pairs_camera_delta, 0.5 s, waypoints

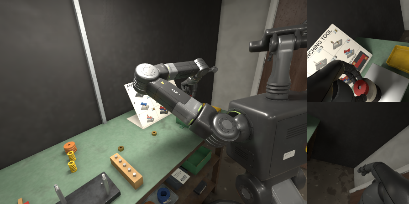R 783 -260 948, 7 91 42, -31 -38 87, 96, tips 15 -12 123, 23 106 124, 6 106 125, -10 40 67, -21 39 60. L 226 -34 918, 7 91 42, 28 38 -88, 29, tips 16 -25 124, 24 -70 125, 6 -69 125, -10 -42 57, -22 -42 51. Base. Camera 553, -7 -90 -42

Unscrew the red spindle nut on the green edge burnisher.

R: position x=+0 y=+0 z=+0 rotation rx=+0.0 ry=+0.0 rz=-0.1 thumb thumb_x=+0 thumb_y=+0 thumb_z=+0 index index_x=+0 index_y=+0 index_z=+0 middle middle_x=+0 middle_y=+0 middle_z=+0 ring ring_x=+0 ring_y=+0 ring_z=+0 little little_x=-1 little_y=+0 little_z=+0 | L: position x=-1 y=+0 z=+0 rotation rx=-4.7 ry=-59.1 rz=-26.9 grip=-16 thumb thumb_x=+2 thumb_y=-23 thumb_z=-7 index index_x=-2 index_y=+12 index_z=-3 middle middle_x=-1 middle_y=+10 middle_z=-4 ring ring_x=-1 ring_y=-1 ring_z=+0 little little_x=+0 little_y=+0 little_z=+0 | base forward=+0 left=+0 turn_left=+0.0
